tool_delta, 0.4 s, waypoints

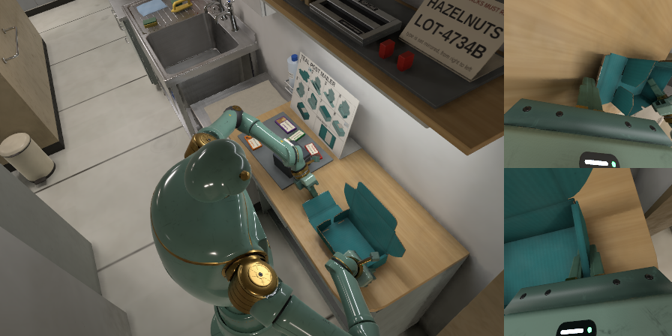R 220 1190 474, 55 79 27, 44 0 -90, 9. L 74 1185 776, 38 83 -41, 36 -54 -76, 0. Base. Camera 1212, -12 77 63, 99 16 0

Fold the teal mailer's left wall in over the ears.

R499498501500501500492 L502536505455493494540 B500500500
